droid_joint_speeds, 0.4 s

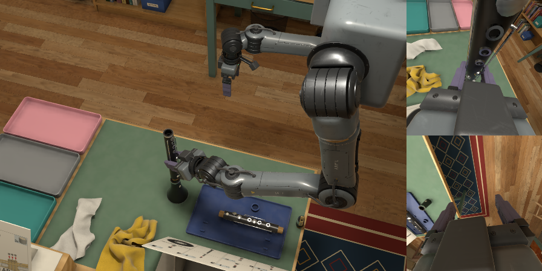R joints -7 0 1 97 -23 -90 23, 385 -219 210, 0 0 -100, 0 -100 0, 94. L joints -18 1 3 96 -24 -22 -4, 463 172 235, 77 -33 -55, -40 -92 0, 37. Torso joints 744. Base. Camera 53 967 1592, 21 -55 -81, -95 -31 -4

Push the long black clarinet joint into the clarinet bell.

[0.00, 0.00, 0.00, 0.00, 0.00, 0.00, 0.00, 0.00, 0.01, 0.00, 0.00, -0.05, -0.01, 0.06, 0.00, 1.00, 0.000, 0.000, 0.000, 0.000]
